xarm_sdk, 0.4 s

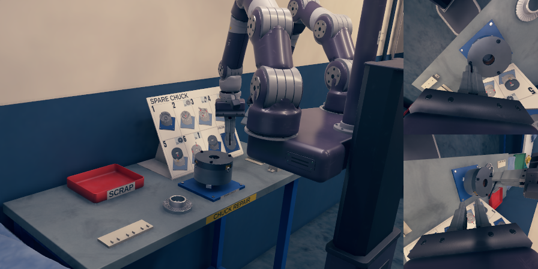R 389 -163 193, -1 71 -71, -2 71 71, 22. L 355 -26 184, -5 -7 -100, 76 64 -8, 4. Base. Camera -486 1050 616, 64 -71 -30, -73 -68 7
right.set_servo_cartesian([389.0, -163.0, 192.6, 135.1, 0.1, -178.7])
right.set_gripper_position(195)
left.set_servo_cartesian([354.8, -26.1, 184.3, -175.2, 1.2, 130.1])
left.set_gripper_position(39)
base.move(0.0, 0.0, 0.0)

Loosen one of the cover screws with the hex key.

right.set_servo_cartesian([388.9, -163.0, 192.7, 135.1, 0.1, -178.7])
left.set_servo_cartesian([356.8, -42.9, 166.0, -179.6, 0.1, 121.5])
left.set_gripper_position(0)
